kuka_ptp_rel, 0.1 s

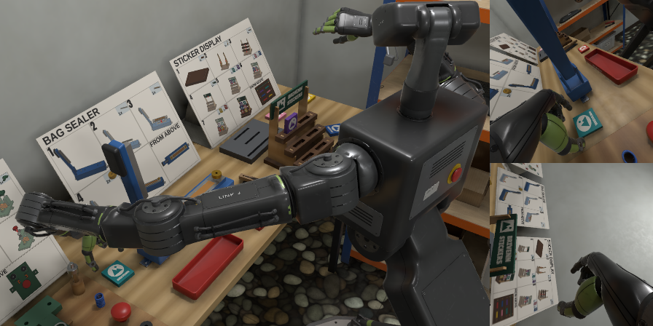R joints 26 59 9 127 72 -56 -33, 490 -285 342, 83 -3 -56, 34 81 47, 40, tips 15 9 124, 15 85 126, 6 43 74, -10 40 66, -22 39 60. L joints 75 64 -86 40 127 -97 -102, 420 521 55, -17 -3 -98, -19 98 0, 40, tips 15 -9 125, 15 -84 126, 6 -44 74, -10 -40 66, -22 -39 60. Torso joints 380. Base. Camera -406 836 946, 60 -53 -60, -67 -75 0

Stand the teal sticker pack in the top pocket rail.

R: PTP_REL {A1 0.04, A2 -0.01, A3 -0.07, A4 -0.04, A5 -0.01, A6 0.02, A7 -0.02}
R: GRIP(40.3)
L: PTP_REL {A1 -0.08, A2 -0.28, A3 -0.01, A4 -0.50, A5 0.05, A6 -0.21, A7 -0.17}
L: GRIP(39.9)
